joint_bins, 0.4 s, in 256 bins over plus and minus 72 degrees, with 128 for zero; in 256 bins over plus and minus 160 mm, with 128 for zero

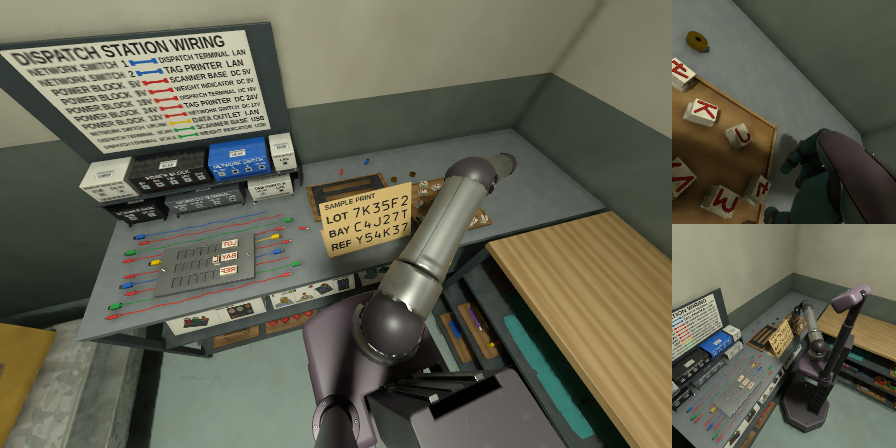R joints 54 73 -20 43 52 37 -73, 472 -639 68, -9 -21 -97, 94 -35 -1, 25, tips 15 19 124, 15 75 125, 6 43 74, -10 40 66, -21 39 60. Torso joints 757. Base. Camera 11 127 772, 53 -18 -83, -32 -95 0

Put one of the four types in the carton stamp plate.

128 128 129 129 128 127 127 65 128 128 128 128 128 128 128 128 128 128 128 128 128 128 128 128 128 128 128
